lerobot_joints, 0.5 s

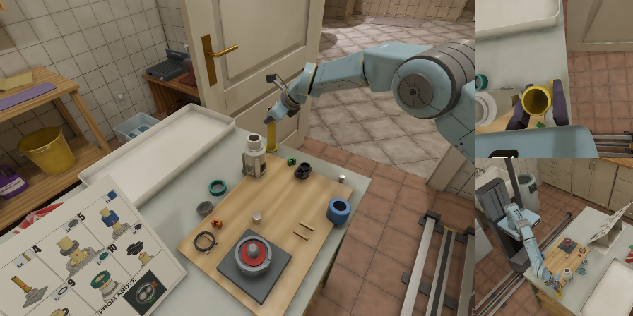R joints 25 62 -6 57 38 40 104, 786 -302 132, 64 6 -76, 9 -100 0, 30. Torso joints 555. Camera 411 306 603, 50 -54 -68, -79 -61 -9
{"j1.pos": 25.0, "j2.pos": 62.3, "j3.pos": -5.7, "j4.pos": 56.8, "j5.pos": 37.6, "j6.pos": 39.6, "j7.pos": 104.4, "grip.pos": 41, "t1.pos": 555.3}

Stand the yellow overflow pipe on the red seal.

{"j1.pos": 24.8, "j2.pos": 60.0, "j3.pos": -6.7, "j4.pos": 57.7, "j5.pos": 36.6, "j6.pos": 41.5, "j7.pos": 104.9, "grip.pos": 0, "t1.pos": 555.4}
